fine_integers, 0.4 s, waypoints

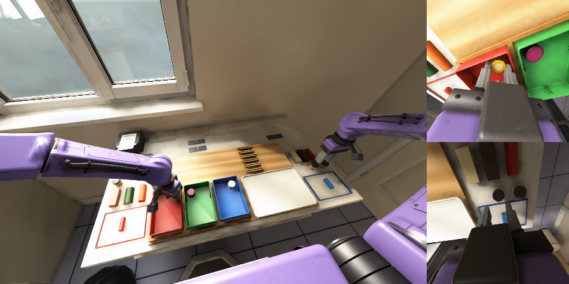R 409 -600 97, 0 0 -100, -1 -100 0, 34. L 392 98 56, 0 0 -100, -55 -84 0, 30. Base. Camera 128 -17 636, 67 -14 -73, -21 -98 0
40944,-59950,9694,-31394,134,-11,3422,39218,9833,5588,-30098,8946,-31,3048,0,0,0

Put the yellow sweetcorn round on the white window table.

40327,-49573,10275,-31308,2478,-35,3431,39243,9863,6297,-30103,8948,-42,2429,0,4,2
